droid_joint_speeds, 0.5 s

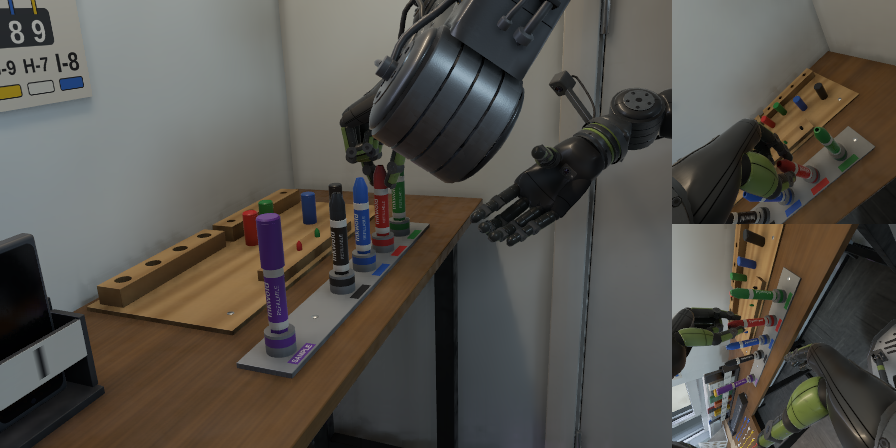R joints -22 11 -36 111 49 -37 76, 233 113 840, -6 100 8, 61 10 -79, 96, tips 15 -12 123, 21 106 124, 4 106 125, -13 107 122, -28 104 102. L joints 14 37 -45 126 3 -91 65, 386 178 849, 0 0 -100, -97 -23 0, 4, tips 13 -32 125, 20 -59 126, 7 -44 71, -9 -41 62, -21 -40 56. Torso joints 476. Camera -161 775 1045, 70 -65 -30, -70 -71 -6

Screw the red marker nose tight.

[0.00, 0.00, 0.00, 0.00, 0.00, 0.00, 0.00, 0.00, 0.000, 0.000, 0.000, 0.000, 0.000, 0.000, 0.000, 0.000, 0.000, 0.000, 0.000, 0.000, 0.000, 0.000, 0.000, 0.00, 0.00, 0.00, 0.00, 0.00, 0.01, 0.00, 1.00, -0.017, 0.019, 0.005, 0.016, -0.020, 0.007, 0.000, 0.000, 0.000, 0.000, 0.000, 0.000, 0.000, 0.000, 0.000, 0.000]
